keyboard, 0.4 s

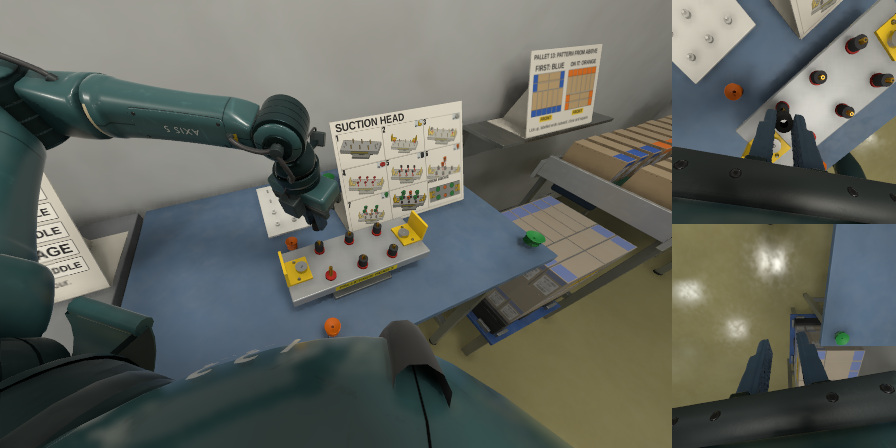R 480 176 165, 0 100 0, -58 0 82, 29. L -40 320 318, 12 97 21, 85 1 -53, 19. Base. Head 15 46. Camera 1339, 0 72 69, 100 0 0

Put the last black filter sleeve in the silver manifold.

L> d25 f23 s60 x19
